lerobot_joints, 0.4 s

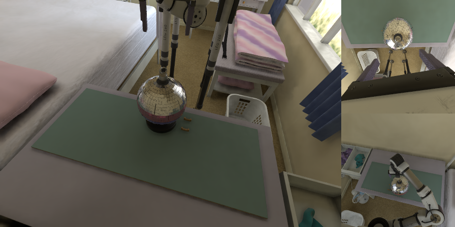R joints 67 112 -59 111 -57 108 44, 610 -24 416, 1 0 -100, 21 -98 0, 110. Torso joints 635. Base. Camera 1069 97 604, -64 -12 -76, -26 96 7
{"j1.pos": 66.6, "j2.pos": 112.1, "j3.pos": -58.8, "j4.pos": 111.1, "j5.pos": -56.7, "j6.pos": 107.8, "j7.pos": 44.1, "grip.pos": 100, "t1.pos": 635.3, "forward.pos": 0.0, "left.pos": 0.0, "turn_left.pos": 0.0}

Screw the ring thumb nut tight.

{"j1.pos": 66.5, "j2.pos": 112.5, "j3.pos": -58.6, "j4.pos": 110.5, "j5.pos": -56.3, "j6.pos": 108.2, "j7.pos": 44.0, "grip.pos": 100, "t1.pos": 635.3, "forward.pos": 0.0, "left.pos": -0.1, "turn_left.pos": 0.0}
